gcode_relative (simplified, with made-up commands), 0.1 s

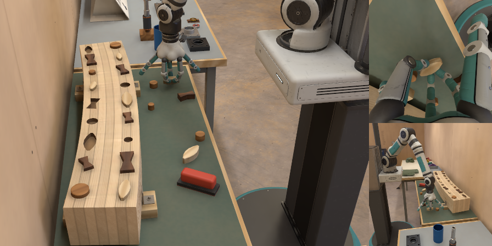R 403 -327 37, 0 0 -100, 1 100 0, 22, tips 0 -18 146, 105 -34 136, 11 16 146, -10 17 146, -107 -35 134. Base. Camera 580 1144 826, -13 -82 -56, -99 15 0

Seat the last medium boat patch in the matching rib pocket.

G91 G1 X7.8 Y-1.7 Z17.9 A0.1 B-0.1 C-3.9 S7.5
M100 (little) 2.3 0.8 1.8
